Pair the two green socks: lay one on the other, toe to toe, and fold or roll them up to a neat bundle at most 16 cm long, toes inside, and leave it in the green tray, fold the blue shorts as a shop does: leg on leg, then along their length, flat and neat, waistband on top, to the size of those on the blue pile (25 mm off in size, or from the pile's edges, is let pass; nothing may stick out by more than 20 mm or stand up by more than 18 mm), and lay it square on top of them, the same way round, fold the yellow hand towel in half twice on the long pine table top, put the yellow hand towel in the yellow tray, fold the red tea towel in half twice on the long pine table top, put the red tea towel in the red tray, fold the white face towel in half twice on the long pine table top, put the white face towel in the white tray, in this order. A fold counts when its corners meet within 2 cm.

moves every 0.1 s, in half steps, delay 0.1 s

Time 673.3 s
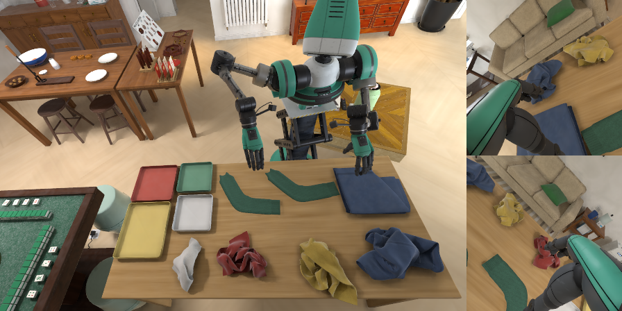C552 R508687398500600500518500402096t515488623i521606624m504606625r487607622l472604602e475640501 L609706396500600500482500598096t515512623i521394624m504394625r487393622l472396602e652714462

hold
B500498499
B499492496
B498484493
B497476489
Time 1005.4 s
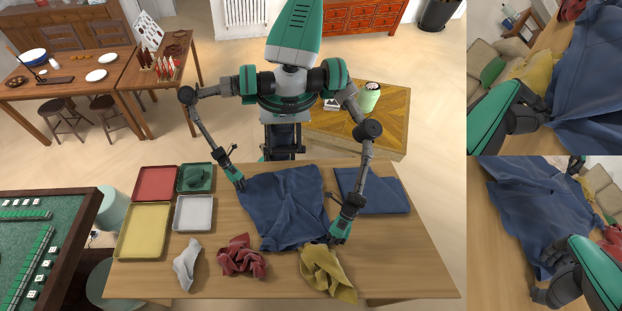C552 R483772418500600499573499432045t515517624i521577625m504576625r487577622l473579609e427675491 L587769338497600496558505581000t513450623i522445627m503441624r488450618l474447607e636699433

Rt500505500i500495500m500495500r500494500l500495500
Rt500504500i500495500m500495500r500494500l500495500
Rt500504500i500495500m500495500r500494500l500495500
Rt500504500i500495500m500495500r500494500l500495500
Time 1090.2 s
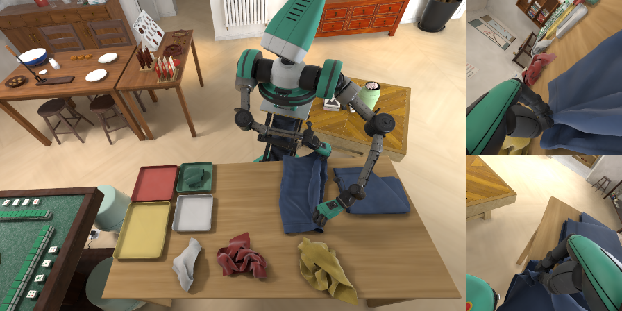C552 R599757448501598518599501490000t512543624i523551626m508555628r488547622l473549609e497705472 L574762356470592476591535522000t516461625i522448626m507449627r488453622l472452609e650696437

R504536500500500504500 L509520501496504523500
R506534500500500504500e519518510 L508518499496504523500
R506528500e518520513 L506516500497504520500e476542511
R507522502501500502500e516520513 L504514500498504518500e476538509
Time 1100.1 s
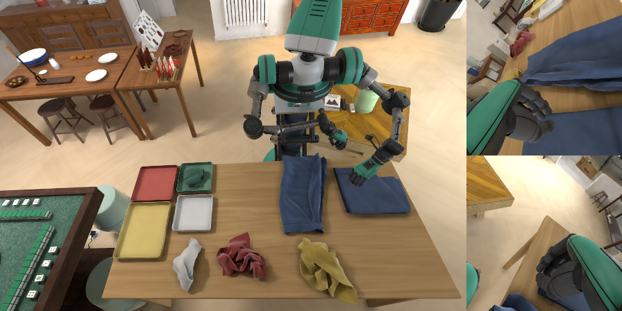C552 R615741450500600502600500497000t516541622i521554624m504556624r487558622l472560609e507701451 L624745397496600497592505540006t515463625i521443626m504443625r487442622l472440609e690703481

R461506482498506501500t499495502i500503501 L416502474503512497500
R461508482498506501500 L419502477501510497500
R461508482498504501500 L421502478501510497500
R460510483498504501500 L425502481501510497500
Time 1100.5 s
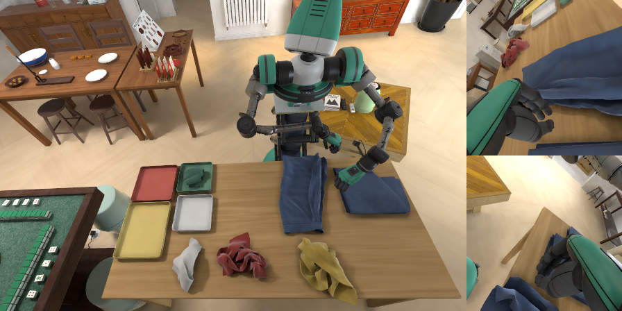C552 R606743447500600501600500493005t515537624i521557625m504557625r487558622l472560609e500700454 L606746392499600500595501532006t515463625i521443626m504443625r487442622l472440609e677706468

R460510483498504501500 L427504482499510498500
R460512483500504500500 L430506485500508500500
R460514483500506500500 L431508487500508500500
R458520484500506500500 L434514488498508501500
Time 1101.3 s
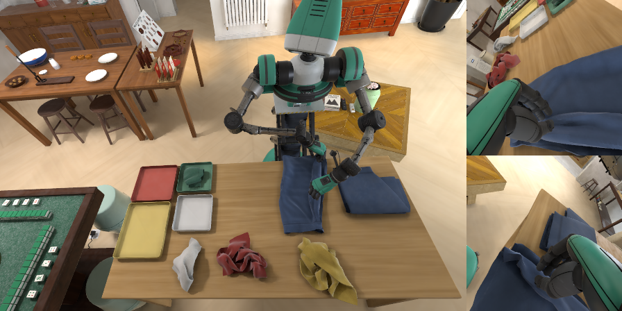C552 R588752439500600500599500487006t515536624i521557625m504557625r487558622l472560609e484700462 L577753387500600501598500519006t515463625i521443626m504443625r487442622l472440609e652707455

R469532490 L464528496498504501500
R476522494 L478520498
R485512495500502500500 L487510499
L494504500
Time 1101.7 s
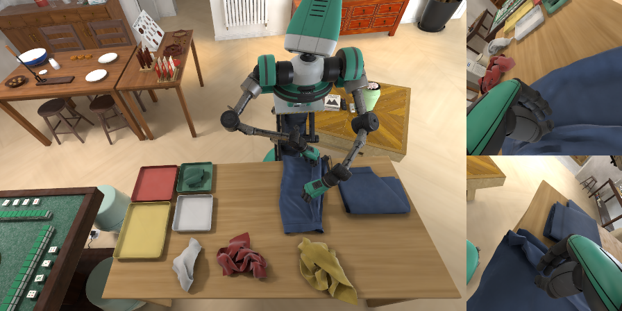C552 R582758438500600500599500485006t515536624i521557625m504557625r487558622l472560609e479700466 L570758385500600501599500516006t515463625i521443626m504443625r487442622l472440609e644708453

hold
R500500500
hold
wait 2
R501504502 L500504500
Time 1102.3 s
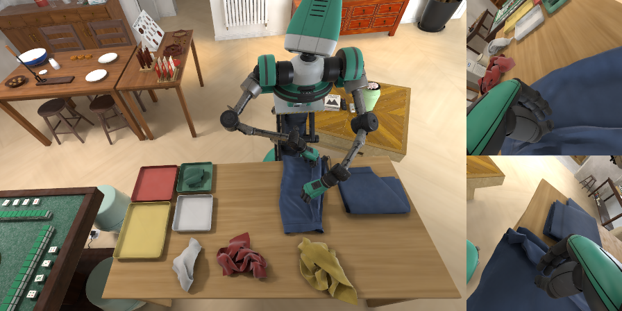C552 R581758437500600500599500485006t515536624i521557625m504557625r487558622l472560609e478700467 L570758386500600500599500516006t515463625i521443626m504443625r487442622l472440609e644708453

R501512502 L500510500
R500522500 L500522500
R500530500 L500530500
R500536500 L500536500
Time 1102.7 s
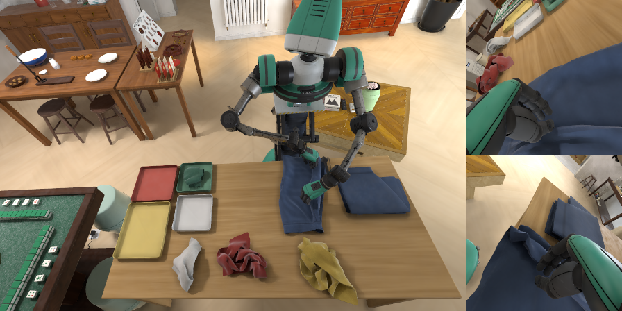C552 R581762437501600500599500485006t515536624i521557625m504557625r487558622l472560609e479701467 L570762385500600500599500516006t515463625i521443626m504443625r487442622l472440609e643709454

R503538501 L503536501
R504528500 L504528500
R506516500 L506518500
R517508500 L515508501
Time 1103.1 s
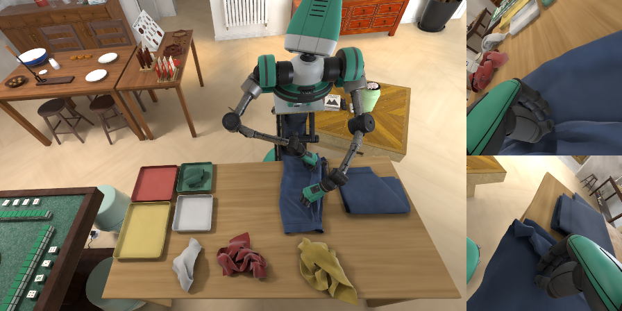C552 R582768437500600500599500485006t515536624i521557625m504557625r487558622l472560609e480704468 L570768385500600500599500516006t515463625i521443626m504443625r487442622l472440609e641711455

R530504501 L526504501
R541502502 L536502499e527498503
R547500500 L542502499500502500500
R547500500 L542500499
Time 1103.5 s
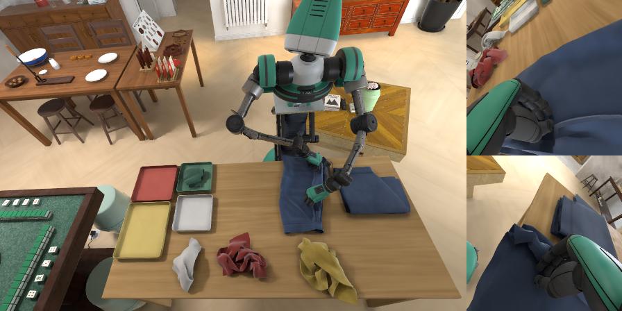C552 R589770437500600500599500485006t515536624i521557625m504557625r487558622l472560609e485706466 L576769385500600500599500516006t515463625i521443626m504443625r487442622l472440609e645711456

R545500500 L543502501
R545500500 L540500500
R547500500 L540500498
R547502500m500501501e542504482 L540500498
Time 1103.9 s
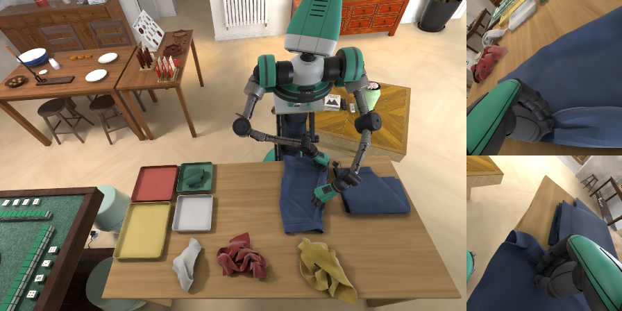C552 R599770437500600500599500485005t515536624i521556625m504557625r487558622l472560609e493709462 L585770385500600500599500515006t515463625i521443626m504443625r487442622l472440609e650712457

R544502498 L540500500
R542500499 L540500500
R539498501 L539500502t500501500
R532498501 L537500501
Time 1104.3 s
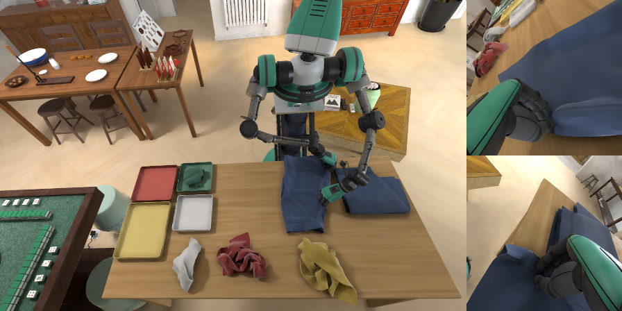C552 R608770437500600500599500485006t515536624i521557625m504557625r487557622l472560609e502710459 L594770385500600500599500516006t515463624i521442626m504442625r487442622l472440609e655712459

R526496501 L535496502500498500500
R520482503498502501500r500501500 L531484503500496500500
R517466504 L526470507500494500500
R510458505500504500500 L520460508500492500500
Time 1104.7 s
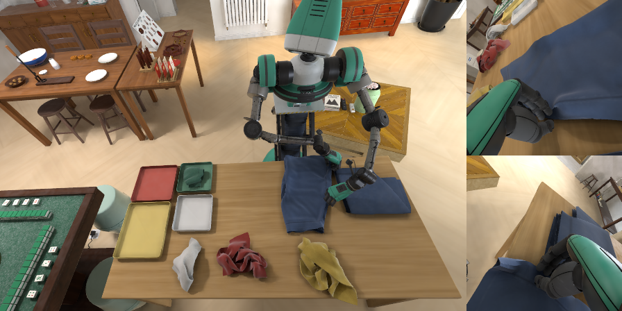C552 R613767437500600500599500484006t515536624i521557625m504557626r487557621l472560609e507711458 L601768385500600500598500518007t515464624i521442626m504442625r487442622l472440609e660711461

R506458504 L515460505500492500500
R501468502500504500500 L510468503502494499500
R500480500 L505480502
R500492500 L503492501500498500500
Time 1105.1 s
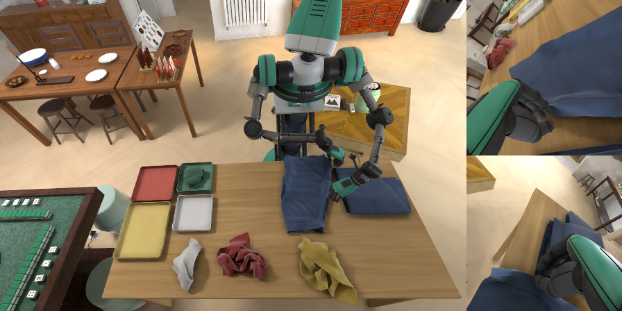C552 R614760438500600500598500481006t515536624i521557625m504557626r487558621l472560609e507709456 L604760387500600500597500522007t515464624i521442626m504442625r487442622l472440609e666710463

hold
L500500500
L500498500
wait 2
R493494503t500495500i500506500m500505500r500506500l500505500 L503494507t500505500i500495500m500495500r500495500l500495500
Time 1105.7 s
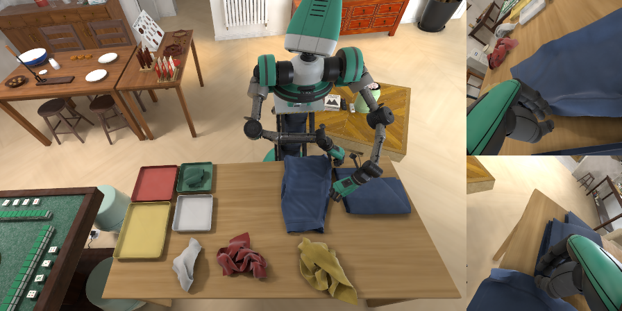C552 R614759438500600500598500481006t515536624i521557625m504557626r487558621l472560609e507709456 L604760387500600500597500523007t515464624i521442626m504442625r487442622l472440609e666710463

R484488504t500489500i500511500m500511500r500510500l500509500 L508486516t500511500i500489500m500489500r500491499l500491500
R468480506499502498500t500484500i500516500m500514499r500516500l498515500 L518474532t500516500i500484500m500485500r500485500l500487501e540492521
R454474509499504498500t500482500i500518500m500515500r500518500l500513500 L524464547499498503500t500518500i500482500m500482500r500483500l499485501e555488533
R438470512499506498500t500486500m500514500r500512500l501512500 L528462564500498504500t500514500i500487500m500487500r500485500l500485500
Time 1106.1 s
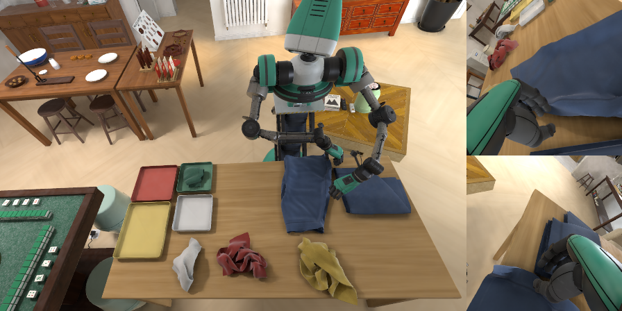C552 R611757438501600499598499481025t515527625i521567625m504567625r487567621l472569609e504708457 L606757390500600500597500523025t515473625i521433626m504433625r487434621l472432609e671709465

R428468514500506496500m500509500r500508500l502508500 L528462575500498504500m500492500
R420474515500506496500r500503500l501506500 L526468580501496504500
R420480515500504496500i500501500l500503500 L520476582502496506500
R420488515500504496500 L514488582502498506500
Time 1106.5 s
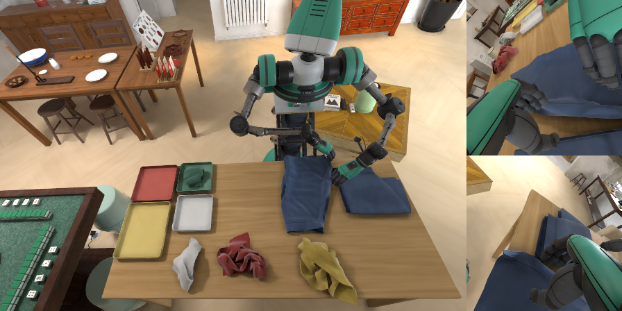C552 R596751441504600498597496476051t515514625i521580625m504580625r487581621l473582609e488705462 L612749405497600498597503525052t515486625i521420626m504420625r487419622l472417609e685706477

R418496514500506496500e423470550 L507496583500498504500
R418502514499506496500e425466556 L502504585500498504500
R418508514499506496500e432466564 L499512588500498506500
R419514513499504496500 L496518587500498506500
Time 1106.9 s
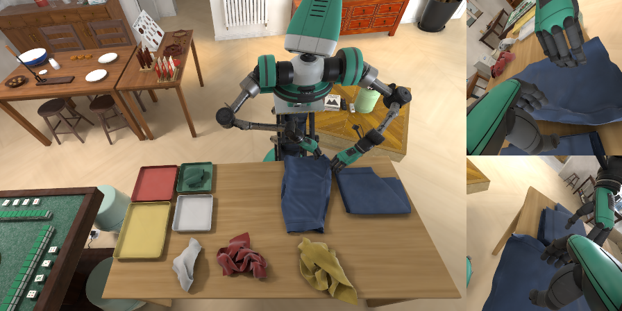C552 R579750444507600497596492473052t515513624i521580625m504580625r487581621l473583609e471699474 L614748422494600498596507527052t515487625i521420626m504420625r487419622l472417609e696702490

R421518512500504496500 L495524585500498504500
R430520511500504496500 L495528577500498504500
R440522510499504498500 L494528564500498504500
R458518507 L493522543
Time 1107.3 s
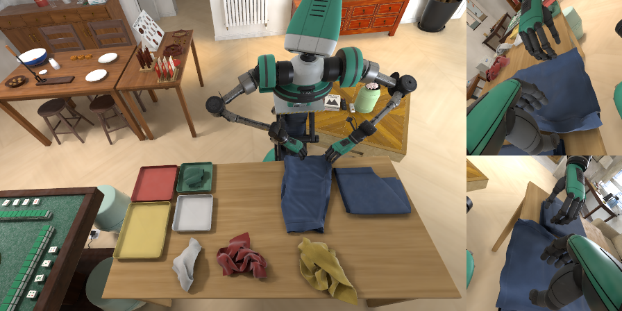C552 R563753447511599496594489469052t515513624i521580625m504580625r487581621l473583609e459691488 L612753440490599496595511529052t515487625i521420626m504420625r487419621l472417609e702693501

R476512505500502500500 L495512526501500502500
R490506502 L498506511
hold
hold
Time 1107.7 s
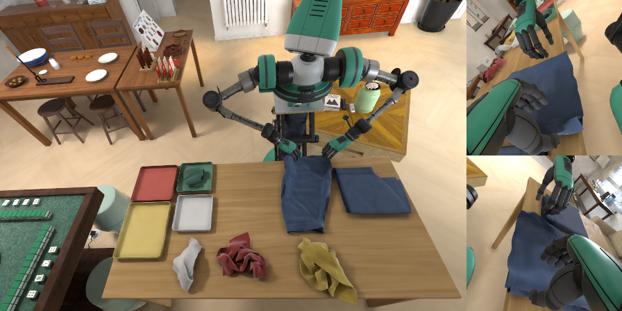C552 R557756448511599495594488468052t515513624i521580625m504580625r487581621l473583609e456688494 L611756447488599496595512529052t515487625i521420626m504420625r487419622l472417609e704690504

hold
hold
hold
R502500499 L502500499
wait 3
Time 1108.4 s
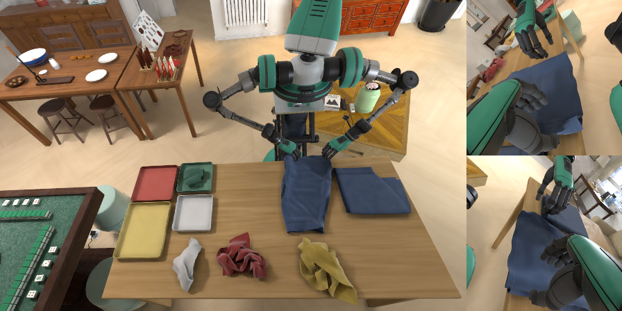C552 R557756448511599496594488468052t515513624i521580625m504580625r487581621l473583609e456688493 L612756447488599496595512529052t515487625i521420626m504420625r487419621l472417609e704690504

R500502500 L500504500
R500508500 L498508501
R498516501502498499500 L498516501
R498522501 L500524500500502500500
R497530499499498498500 L500530500500504500500
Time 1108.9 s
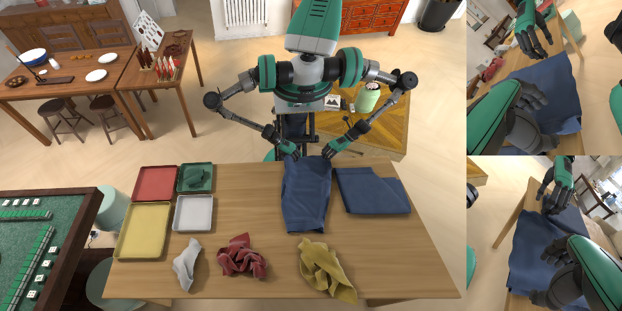C552 R557758448511599496594488468052t515513624i521580625m504580625r487581621l473583609e457689493 L611758447488599497595512529052t515487625i521420626m504420625r487419622l472417609e703692504

R497534499498496501500 L500534500500504500500
R496538501500496500500 L499536498500504500500
R498538501500496500500 L497536499500504500500
R498534501 L498532501
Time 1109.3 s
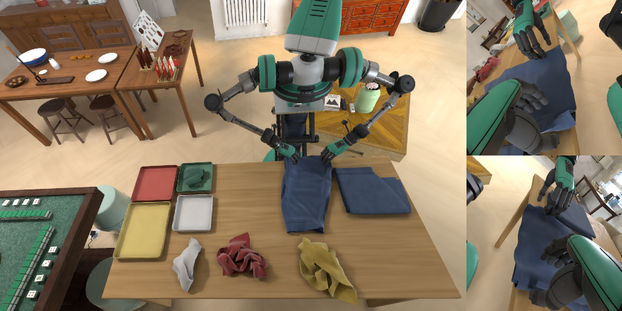C552 R556765448512599496595488471052t515513624i521580625m504580625r487581621l473583609e458691493 L611765447488599497596512526052t515487625i521420626m504420625r487419622l472417609e702696504

R498526501500498500500 L501528502500502500500
R498518501500498500500 L501520502
R498510501 L500512500
R500504500
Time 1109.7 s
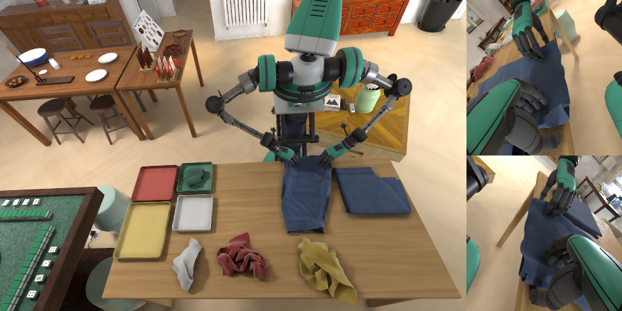C552 R556771448512599497595488473052t515513624i521580625m504580625r487581621l473583609e459694492 L611771447488599498596512525053t515487624i521420626m504420625r487419622l472417609e700700504

hold
Rt501500500 Lt500499500
hold
Rt501503500i500497500m500497500r500497500l500498500 Lt500496500i500503500m500503500r500503500l500503500
Rt500505500i500495500m500495500r500495500l500496500 Lt500495500i500505500m500505500r500505500l500505500
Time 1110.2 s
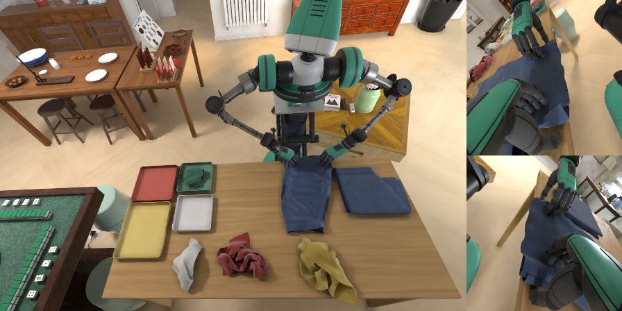C552 R556771448511599496595488473052t515513624i521580625m504580625r487581621l473583609e459694492 L611771447489599498596512525052t515487624i521420626m504420625r487419621l472417609e700700504

Rl500496500 Li500505500m500505500
Ri500495500m500495500r500495500l500496500 L497506499t500495500i500506500m500505500r500505500l500505500
Rt500505500i500495500m500495500r500495500l500496500 Li500506500m500505500r500505500l500505500
Rm500495500r500495500l500496500 Li500507500m500505500r500505500l500505500
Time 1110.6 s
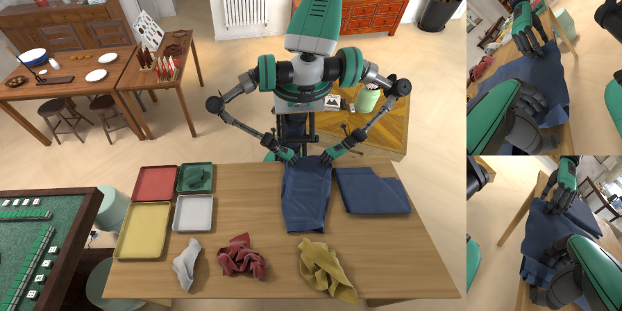C552 R556771448511599496595488473045t515515624i521574625m504575625r487575622l473578609e459694492 L611771447489599498596511525046t515487624i521426626m504426625r487425622l472423609e700700504

Rt500505500i500496500m500495500r500495500l500496500 Lt500499500i500507500m500505500r500505500l500505500
Rt501505500i500496500m500495500r500495500l500496500 Li500507500m500505500r500505500l500505500
Rt501506500i500496500m500495500r500495500l500496500 Li500507500m500505500r500505500l501505500
Rt500506500i500495500m500495500r500495500l500495500 Li500507499m500505500r500505500l501505500
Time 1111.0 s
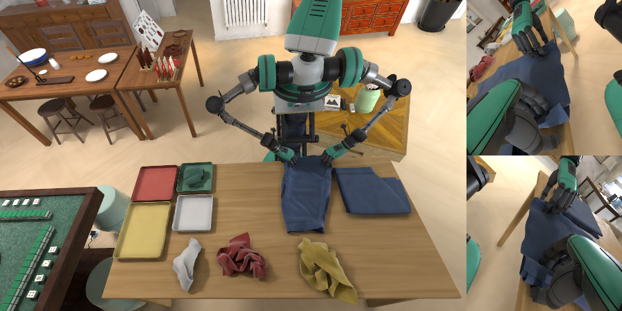C552 R556771448511599496595488473037t515517625i521569625m504569625r487569622l473573609e459694492 L611771447489599498596511525040t516487624i521434626m504432625r487431622l472429609e700700504

Rt500506500i500495500m500495500r500495500l500495500 Li500508499m500505500r500505500l500505500
Rt500506500i500495500m500494500r500495500l500495500 Li500507499m500505500r500505500l500505500
Rt500506500i500495500m500494500r500495500l500495500 Li500505500m500506500r500505500l500505500
Rt500506500i500495500m500493499r500495500l500495500 Li500505500m500506500r500505500l500505500
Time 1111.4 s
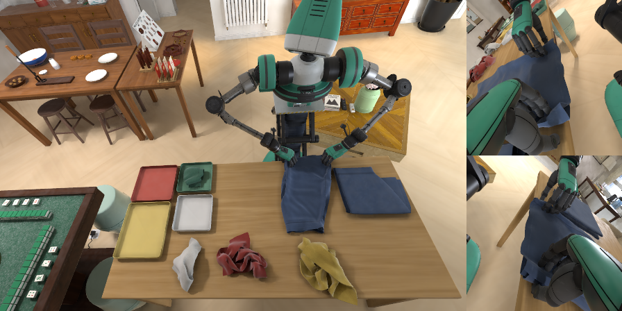C552 R556771448511599496595488473028t515522625i521564626m504565626r487564622l473567609e459694492 L611771447489599497596512525033t516487624i521442625m504437626r487437622l472436609e700700504

Rt500507500i500494500m500493499r500494500l500495500 Li500505500m500506500r500505500l500505500
R497502499500500500500t500507500i500494500m500492499r500494500l500495500 Li500507499m500506499r500505500l500505500
Rt500507500i500493500m500492499r500494500l500495500 Lt499498500i499507499m500507499r500505500l500505500
Rt500508499i500492499m500498498r500494499l500495500 Li499507499m500507499r500505500l500505500
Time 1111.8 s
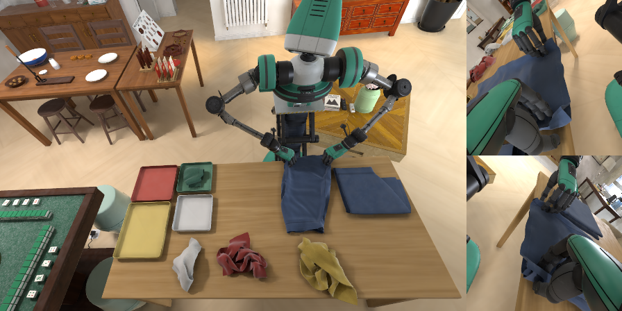C552 R556771448512599496595487473017t515528625i521560626m504561627r487558622l473561609e459694492 L611771447488599497596512525028t516488624i522446626m504443626r487443622l472442609e700700504

Rt500508499i500491499r500494499l500495500 Li500506499m500506500r500505500l500505500
Rt501508499i500491498r500494499l500495500 Lm500505500r500505500l500505500
Ri500493499r501494500l500494500 Li500504499m500506500r500506500l500506500
Rt501504500i499495499r501496500 Lt500484499i499505498m500503498
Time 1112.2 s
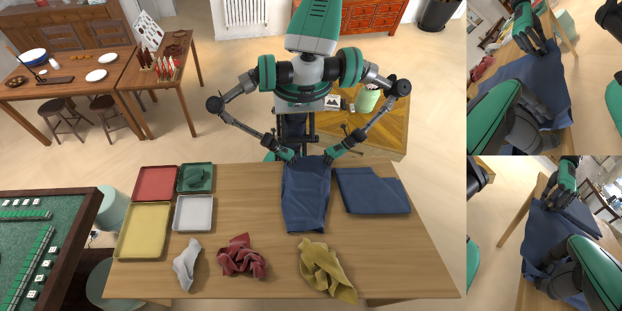C552 R556771448512599496595487473010t514533625i522555627m504561625r487552622l473555609e459694492 L611771447488599497596512525023t515488624i522452625m504449626r487449622l472448609e700700504

R497504499t502515495i498488496m500495499r501498499l500498500 Lt501471495i498511495m501506496
Rt503529488i498481492m500492497r500498499l500499500 Lt503460489i498516492m501510494
Rt505538481i498475489m500489496l500499500 Lt503466487i498513493m501511495
Rt505534483 Lt503467487m501509497
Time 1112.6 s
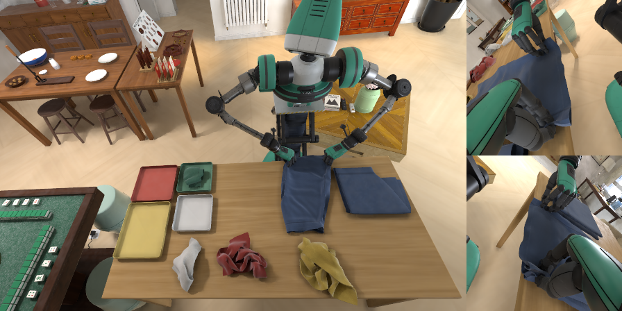C552 R556771448512599496595487473002t515538624i523553626m504558625r487551622l472551610e459694492 L611771447488599497596513525000t515472623i520458622m504456622r487452622l472451609e700700504

Ri495478490 Lt503467487m501506498
R497504499t505533483i497477489m501491496r501496499l500499500 L500502500
R501504497 L497502499t504468486
R503506497l500499500 L495502498
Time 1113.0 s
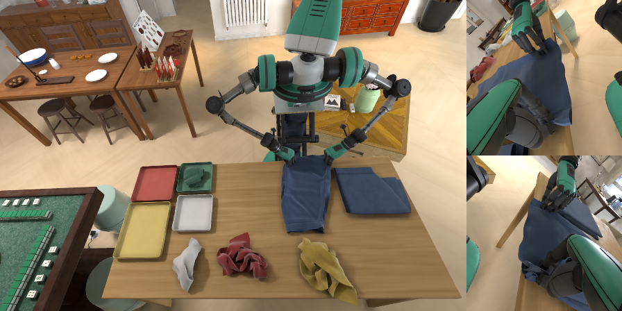C552 R556771448512599496595487473001t514539624i521552626m504557625r487551623l472550610e459694492 L610771447488599497596513525000t515469623i521457623m506457623r487452622l472451609e700700504

R504506499 L495502498
R506506498 L493504498
R507506497 L491504499500500500500
R507506497 L490504497
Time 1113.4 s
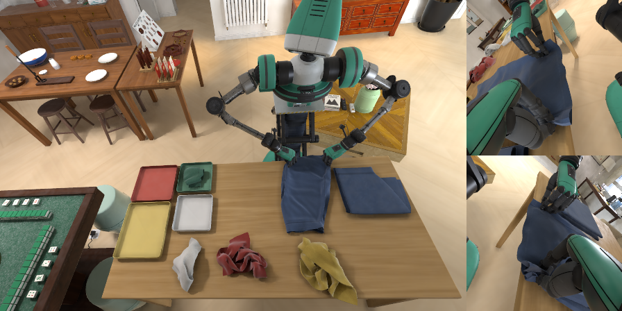C552 R558771448512599496595487473001t514539624i521553626m504557624r487549622l472550609e460695491 L609772446488599497596512525000t516469623i521457623m506458623r487453622l472451609e699702503

R507506497 L492504496
R506506498 L495504498
R506508498 L495504498
hold
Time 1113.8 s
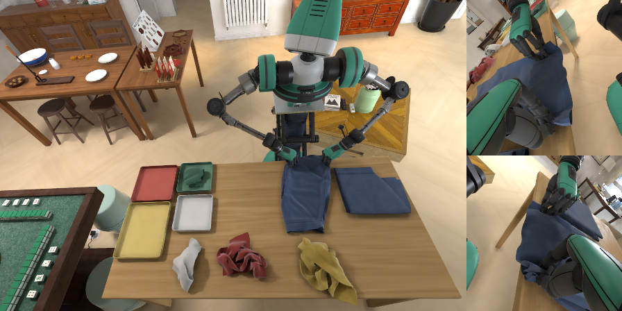C552 R559771447512599496595487473001t514539624i521553626m504557624r487549622l472550609e460696490 L608772446488599497596512524000t516469623i521457623m506458623r487453622l472451609e698703503

R502506499 L497504499
R502506499
hold
hold
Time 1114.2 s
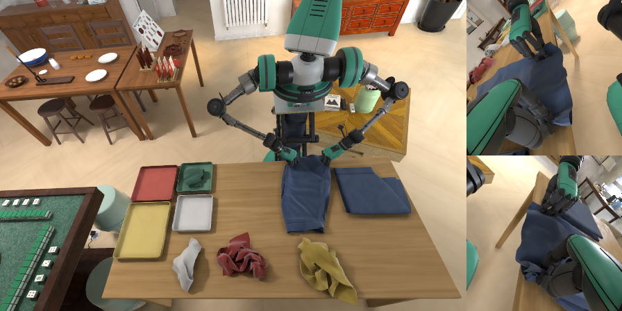C552 R560771447512599496595488473001t514539624i521553626m504557624r488549622l472550609e461696490 L607772446488599497596512524000t515469623i521457623m506458623r487453622l472451609e698703503

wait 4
R500502500 L499500498
R499498498 L499496498
R499488496501500502500 L500486496501500497500
R499478496 L500476496
R498468494501500504500 L500466494499500498500
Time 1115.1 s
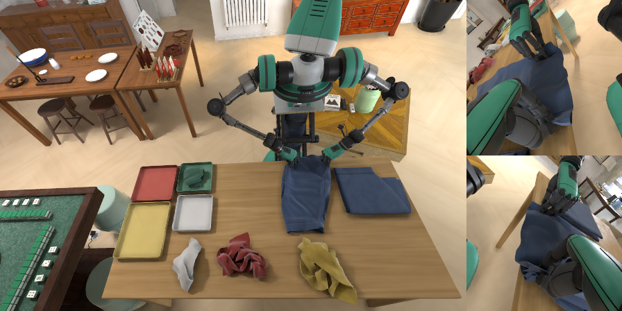C552 R559770447511599496596488473001t514539624i521553626m504557624r488549622l472550609e461696489 L607770446489599498596512525000t516469623i521457623m506458623r487453622l472451609e698703502

R498462494 L500462494501500497500
R498462494501500502500 L502464493
R499470496501500502500 L500470496501500497500
R500478496501500502500 L499478498
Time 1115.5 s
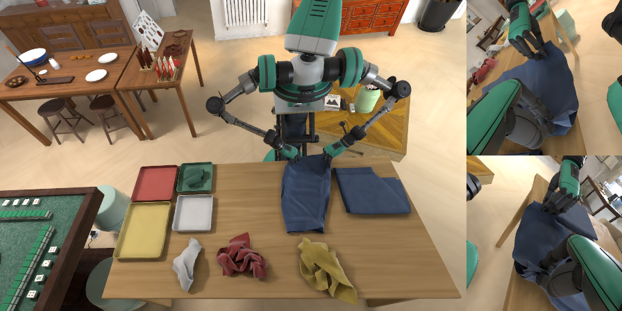C552 R559763446510599497596490473001t514539624i521553626m504557624r488548622l472550609e460693489 L607763444490600498596510524000t516469623i521457623m506458623r487453622l472451609e699701501

R499486496 L499486498
R499494498
hold
L500500500
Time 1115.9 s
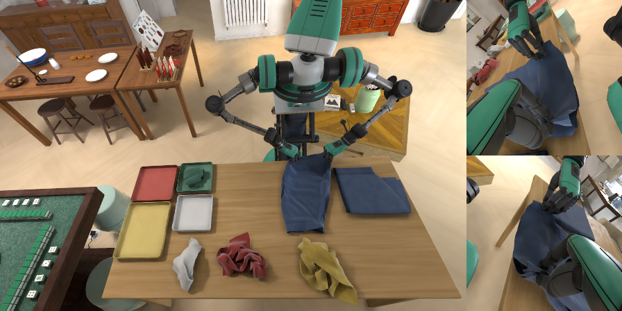C552 R559759445509600497596491473001t514539624i521553626m504557624r488548622l472550609e459692489 L607760444491600498597509525000t516469623i521456623m506458623r487453622l472451609e699700500

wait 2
R501502502 L500502500
R501504502 L498504501499502498500
R501506502e502496495 L497510503
R501510502 L497514503500504500500
R501514502 L497520503502504499500
